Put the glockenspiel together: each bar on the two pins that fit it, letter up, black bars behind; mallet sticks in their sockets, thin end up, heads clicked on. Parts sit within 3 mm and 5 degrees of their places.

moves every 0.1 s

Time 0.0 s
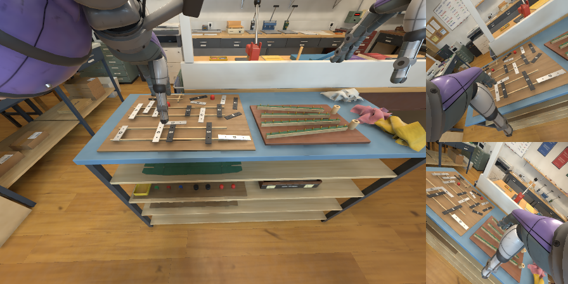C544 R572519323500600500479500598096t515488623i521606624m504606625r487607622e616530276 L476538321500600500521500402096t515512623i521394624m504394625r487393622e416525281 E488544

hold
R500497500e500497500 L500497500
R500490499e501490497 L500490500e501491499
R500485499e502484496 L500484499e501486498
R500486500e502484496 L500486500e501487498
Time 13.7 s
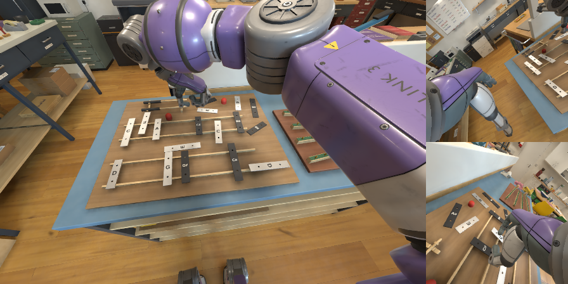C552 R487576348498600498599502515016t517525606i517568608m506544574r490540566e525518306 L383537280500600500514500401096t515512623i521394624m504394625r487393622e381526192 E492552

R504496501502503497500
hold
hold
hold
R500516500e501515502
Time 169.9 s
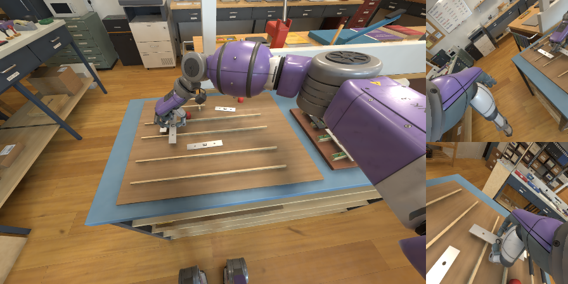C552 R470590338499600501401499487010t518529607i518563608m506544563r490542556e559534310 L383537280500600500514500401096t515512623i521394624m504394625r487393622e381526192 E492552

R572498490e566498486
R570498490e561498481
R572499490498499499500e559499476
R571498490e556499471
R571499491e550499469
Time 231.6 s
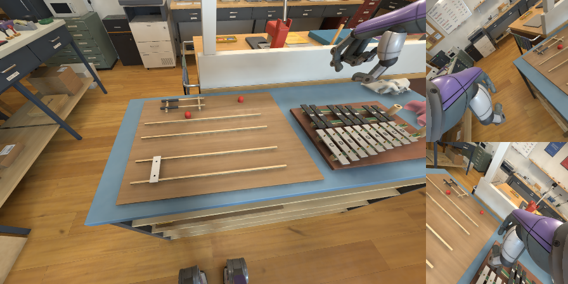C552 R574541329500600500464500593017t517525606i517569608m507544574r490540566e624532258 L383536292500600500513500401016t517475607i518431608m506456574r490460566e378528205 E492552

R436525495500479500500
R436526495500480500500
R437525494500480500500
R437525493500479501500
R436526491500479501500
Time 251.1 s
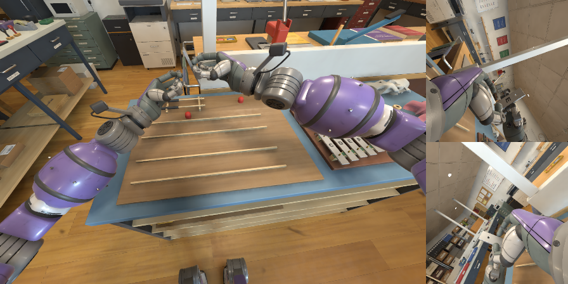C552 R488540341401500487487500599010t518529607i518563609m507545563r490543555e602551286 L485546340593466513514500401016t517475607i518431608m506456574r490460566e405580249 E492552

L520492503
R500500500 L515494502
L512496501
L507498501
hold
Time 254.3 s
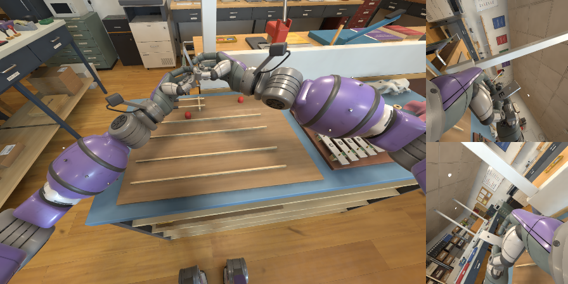C552 R488540341401500487487500599017t517525606i517569608m507544573r490541565e602551286 L492544341593466513514500401010t518471607i518436608m506455563r490458556e408579254 E492552

hold
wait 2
Re497508499
Re496514497
Re494518496
Re493520496
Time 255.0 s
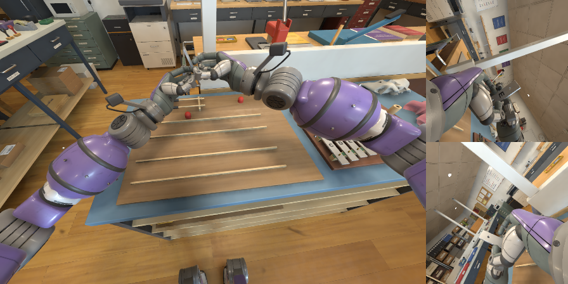C552 R488540341401500487487500599017t517525606i517569608m507544574r490541566e601555285 L492543341593466513514500401010t518471607i518436608m506455563r490458556e408579254 E492552

Re491523495
Re488526494
Re485529493
R502501501e486526492
R508500502e497513493
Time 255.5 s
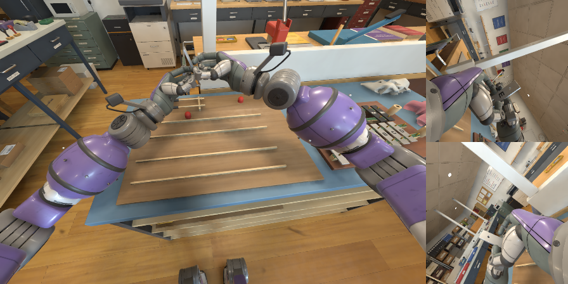C552 R488540341401500487487500599017t517525606i517569608m507544574r490541566e595568282 L492544341593466513514500401010t518471607i518436608m506455563r490458556e408579254 E492552

R516499503
R522500503
R527500503
R538501505e522490483
R550500507500500499500e523494477 L498500500500500502500
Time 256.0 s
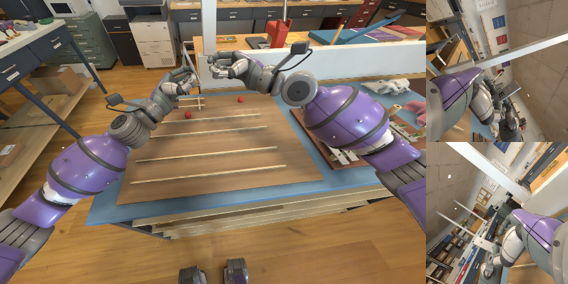C552 R498540342401500487487500599017t517525606i517569608m507544574r490541566e603564276 L492543341593466513514500401010t518471607i518436608m506455563r490458556e407579254 E492552

R561499505501500495500e525492472 L494502499501501509500
R566497500502500488500 L489503497502503515500t499494497r500499500
R568493494504499476500 L484504497502504520500
R565492491505499466500 L483506496502504523500
R565491489505499461500 L482505497503504524500e471446501
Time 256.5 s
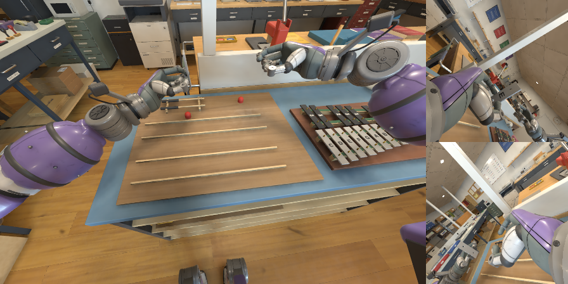C552 R533539342406530488487499599017t517525606i517569608m507544574r490541566e619550263 L487546340599491508508506401010t517471607i518436608m506455563r490457556e394561256 E492552

R563493488505500461500 L483506497503505524500
R563493487505500461500 L483506497503505524500
R563493487505500461500 L483505497503505524500
R564493487505500460500 L483505496503504524500
R563495487505500460500 L484505496503504524500
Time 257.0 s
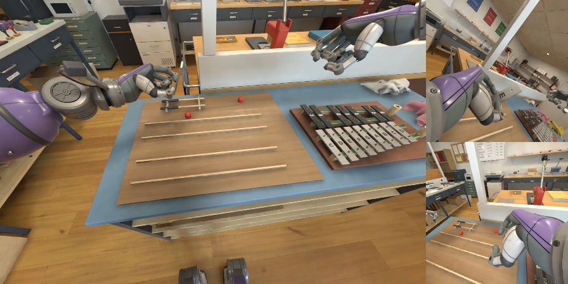C552 R567538336446584493487500599017t517525606i517569608m507544574r490541566e626529253 L478551338595532501496513401010t517471607i518436608m506455563r490457556e386537255 E492552

R559497487505500462500 L485505496502505524500
R555497488505500465500 L485506497502505525500
R544498491503501472500 L485506496503504524500
R533499493502501479500 L485506496503504524500e500473498
R517500497501500488500 L486506496503505524500e502477501
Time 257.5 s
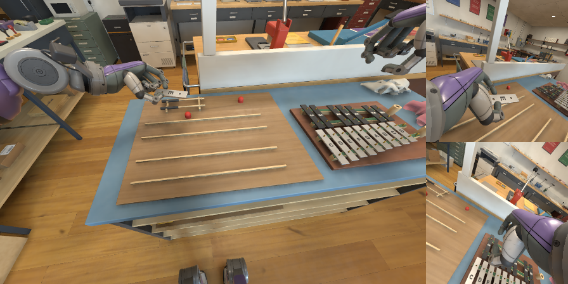C552 R593537331496600499487500599017t517525606i517569608m507544574r490541566e627519245 L470555336574568497484513402010t517471607i518436608m506455563r490457556e385522254 E492552

Re500499498 L487506497503505524500e502479502
R500500500 L487507497503505524500e503481501
L487507496503505524500
L487506495503504524500
L487507495502504524500
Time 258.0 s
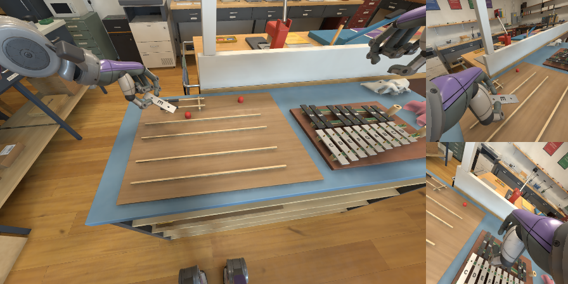C552 R595537330500600500487500599017t517525606i517569608m507544574r490541566e627519244 L461560334539592497471509405010t517471607i518436608m506455563r490457556e387513255 E492552

L487508496502504524500
L488508496502505523500
L489508496503504521500e507486505
L492506496502503517500
L495503498501502510500
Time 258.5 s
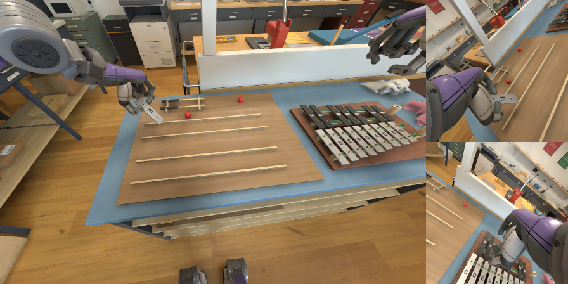C552 R595537330500600500487500599017t517525606i517569608m507544574r490541566e627519245 L454564332503600500463501407010t517471607i518436608m506455563r490457556e390506257 E492552

hold
hold
hold
L505506493499506499500
L510512485498513497500
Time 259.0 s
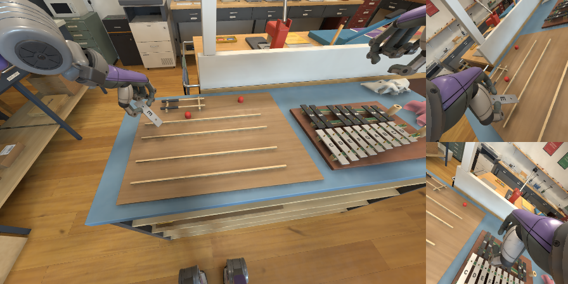C552 R595537330500600500487500599017t517525606i517569608m507544574r490541566e627519245 L455566330501600499457499410010t517471607i518436608m506455563r490457556e390506258 E492552

L514517479495522494500
L515518477494528492500
L518521475493532491500
L519522474493532492500
L521523473492532494500
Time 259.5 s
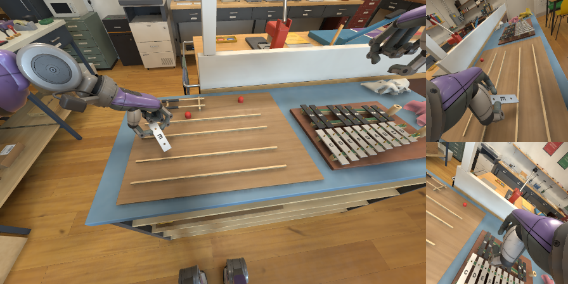C552 R595537330500600500487500599017t517525606i517569608m507544574r490541566e627519245 L464576317509598485418499442010t517471607i518436608m506455563r490457556e388516258 E492552

L521523473490532495500e510518520
Re500500499 L519522476490532495500e516517525
L518521479490531496500
L515521482493522497500
L511518486496512498500
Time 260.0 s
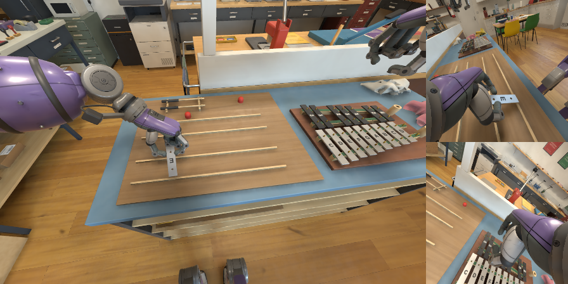C552 R595537330500600500487500599017t517525606i517569608m507544574r490541566e627519244 L472587305504594467401499487010t517471607i518436608m506455563r490457556e395525270 E492552

L505513491498505499500
L502505497
hold
hold
L499505500500500499500
L499509500501499498500
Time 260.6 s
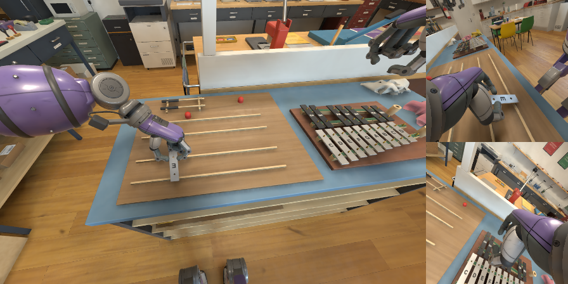C552 R595537330500600500487500599017t517525606i517569608m507544574r490541566e627519245 L474589303503594466401500490010t517471607i518436608m506455563r490457556e396528271 E492552

L499511502
L499510503500499499500
L500509505
L500508505
L500508505
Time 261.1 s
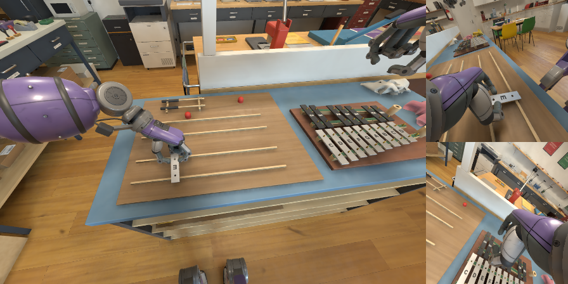C552 R595537330500600500487500599017t517525606i517569608m507544574r490541566e627519245 L473595305506594466401502489010t517471607i518436608m506455563r490457556e396531271 E492552

L500508504e503502503
L500508504e503502503
L500507505e503502503
L499505503e502502502
Le500501500
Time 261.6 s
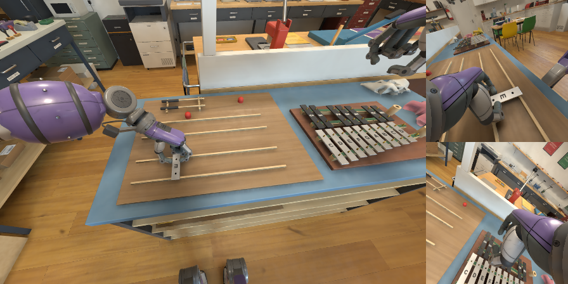C552 R595537330500600500487500599017t517525606i517569608m507544574r490541566e627519245 L473598307506594466401502489010t517471607i518436608m506455563r490457556e398533273 E492552

hold
hold
Lt501495498i501506498
L500499500t500498499i500502499
L500498500t500501500i500499500
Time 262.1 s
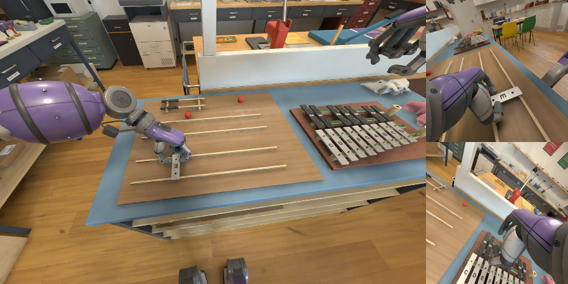C552 R595537330500600500487500599017t517525606i517569608m507544574r490541566e627519245 L473598307506594466401502489010t517471607i518436608m506455563r490457556e398533272 E492552

L500497500t500502500i500498500
L500495500t500503501i500498500
L500491500t500503500i500496500m500501504r500501503
L500487500m500500506r500501505
L499485500m500500506r500501505
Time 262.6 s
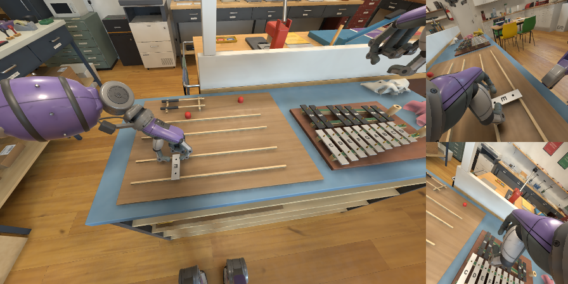C552 R595537330500600500487500599017t517525606i517569608m507544574r490541566e627519245 L473595307506594466401502489015t517474607i518433608m506456565r490458558e397531272 E492552

L494479500500499500500m500500506r500501505e495487495
L486474499501496500500m500501505r500501505
L470470498503486502500r500501504
L455468496505476503500m500500502
L446467495505471503500
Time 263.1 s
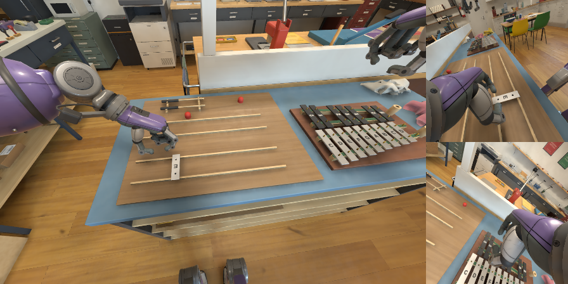C552 R595537330500600500487500599017t517525606i517569608m507544574r490541566e627519244 L462582307509595472404501471016t517475607i518431608m506457573r490459566e388524260 E492552

L442466494505470503500e470489434
L442467494505471504500e478494436
Re500501500 L442467493505471504500e485500438
L441468491505471505500
L442468490504471505500
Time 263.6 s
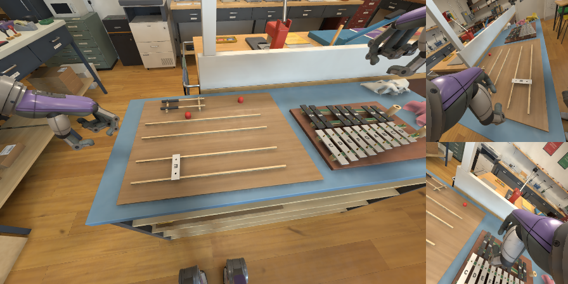C552 R595537330500600500487500599017t517525606i517569608m507544574r490541566e627519245 L433565304514598488432501427016t517475607i518431608m506456574r490459566e377523227 E492552

L442467489503470506500
L443467488501471506500
L444467486501471507500
L444467485501471507500
L444468484501471507500
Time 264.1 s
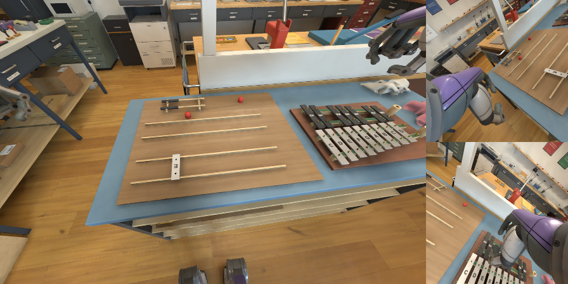C552 R595537330500600500487500599017t517525606i517569608m507544574r490541566e627519245 L403548298508600498478500402016t517475607i518431608m506456574r490459566e377528208 E492552

L448470485500472507500
L456474488500477506500
L469481492500485505500
L483490496499492503500
L494496499
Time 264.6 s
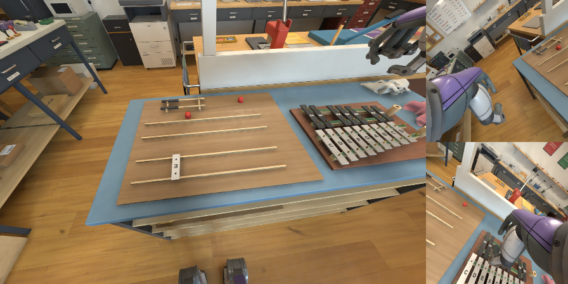C552 R595537330500600500487500599017t517525606i517569608m507544574r490541566e627519245 L384537292500600501512501401016t517475607i518431608m506456574r490459566e378528205 E492552

hold
hold
R489499498500497500500
R475499497500492500500
R459507495500486500500 L500501500
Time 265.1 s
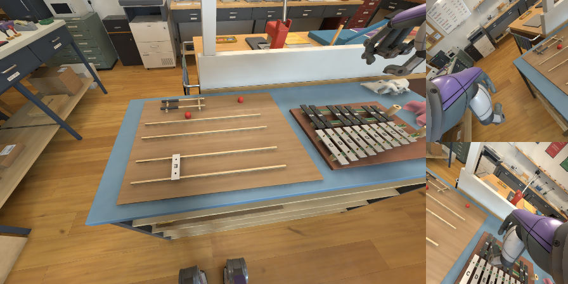C552 R590537330500600500482500598017t517525606i517569608m507544574r490541566e627522248 L383536292500600500513500401016t517475607i518431608m506456574r490459566e377528206 E492552

R448518493500480500500
R441526491500478500500
R439528490500477501500
R437528490500477501500
R439527490500477500500
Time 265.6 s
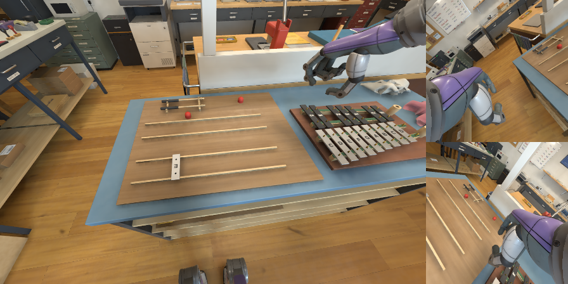C552 R562548326500600500448500585017t517525606i517569608m507544574r490541566e622536261 L383537292500600500513500401016t517475607i518431608m506456574r490459566e378528206 E492552

R438528490500477500500
R439528489500478501500
R439528487500478501500
R440527486500478500500
R440527485500478500500
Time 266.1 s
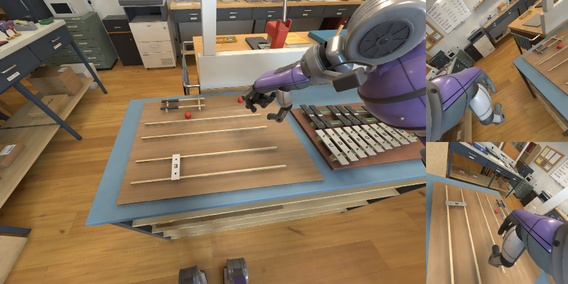C552 R530563320500600500418500558017t517525606i517569608m507544574r490541566e608552279 L383537292500600500513500401016t517475607i518431608m506456574r490459566e378528206 E492552

R440527484500478501500
R439528483500478501500
R440528482500478501500
R441527481500478500500
R442527481500478500500
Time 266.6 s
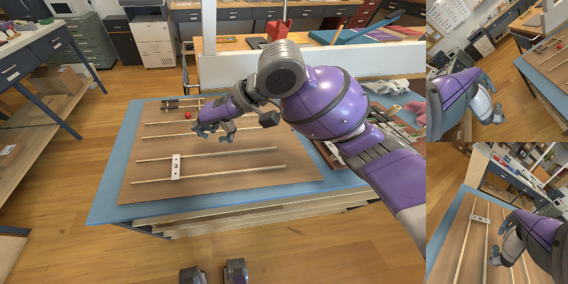C552 R503575312500600500404500526017t517525606i517569608m507544574r490541566e586565291 L383537292500600500513500401016t517475607i518431608m506456574r490459566e378528206 E492552

R441527481500477501500
R445526483500479501500
R455525486500483501500
R468521490501489501500
R484513495501495501500
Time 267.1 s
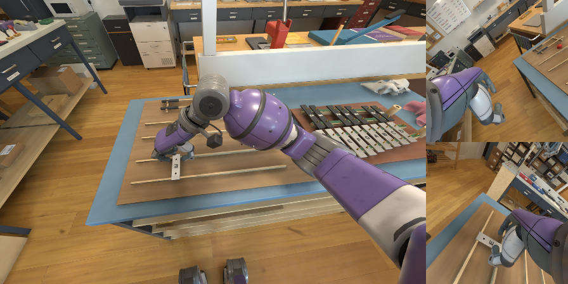C552 R475589303500600500401500490017t517525606i517569608m507544574r490541566e565571295 L383537292500600500513500401016t517475607i518431608m506456574r490459566e378528206 E492552

hold
R500501500500500500500
R501500500
Re503496503
Re508485509
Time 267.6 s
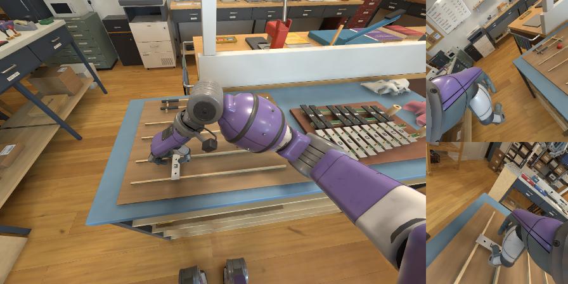C552 R473591303500600501401500488017t517525606i517569608m507544574r490541566e564571296 L383537292500600500513500401016t517475607i518431608m506456574r490459566e378528206 E492552

Re513474514
Re514467515
Re513465514
Re510465513
Re508464512
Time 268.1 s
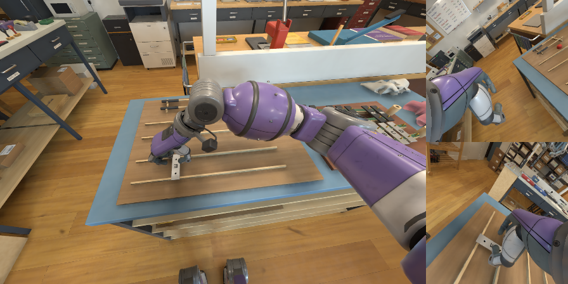C552 R473591303500600501401500488017t517525606i517569608m507544574r490541566e569556303 L383537292500600500513500401016t517475607i518431608m506456574r490459566e378528206 E492552

Re505471509
hold
hold
hold
R500501500
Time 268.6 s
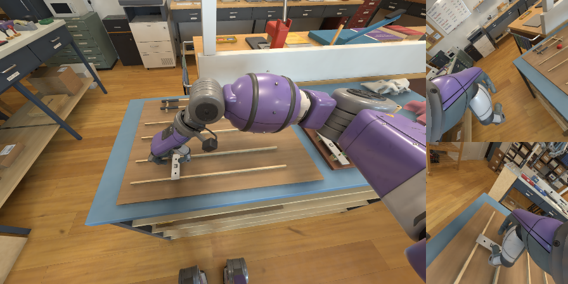C552 R473590303500600500401500488017t517525606i517569608m507544574r490541566e571548305 L383536292500600500513500401016t517475607i518431608m506456574r490459566e378528206 E492552

R500508500
R499516500
R499517500499499500500
R500512500
R500510500
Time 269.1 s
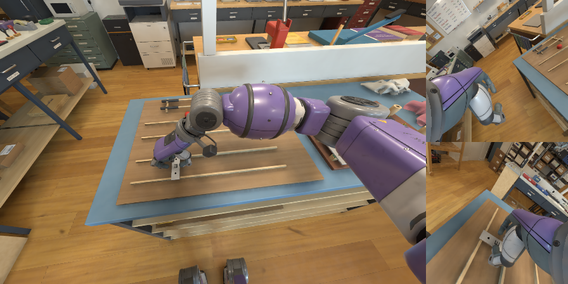C552 R473597302500600500401500488017t517525606i517569608m507544574r490541566e571551304 L383536292500600500513500401016t517475607i518431608m506456574r490459566e378528206 E492552

R500509500
R500506500
hold
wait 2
Rt500505500i500495500
hold
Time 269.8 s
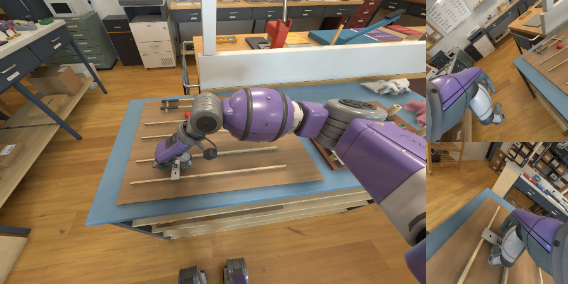C552 R473599303500600500401500488015t517526606i517568608m507544574r490541566e571553303 L383536292500600500513500401016t517475607i518431608m506456574r490459566e378528206 E492552

Ri500495500
Ri500495500
Rt500498499i500498499
R500500500t501501498i501497498m500500498r500500498
Rt501503498i501497498m500500497r500500497
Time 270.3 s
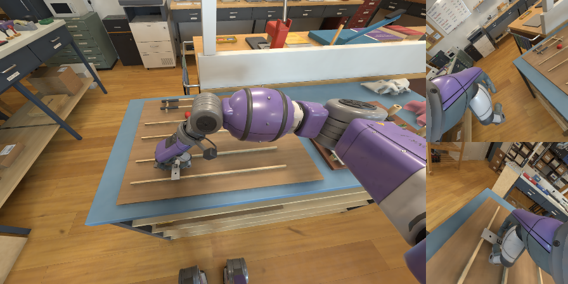C552 R473599303500600500401500488011t517528606i518563607m507544573r490541565e571553303 L383536292500600500513500401016t517475607i518431608m506456574r490459566e378528206 E492552

Rt500503499i500498499m500500497r500500497
R500497500t500504499i501495499m500500497r500500497
R500493500t500504499i501494498m500500497r500500497
R500489500t500505498i501493497m500500497r500500497
R500486500t500507497i501492497m500500497r500500497
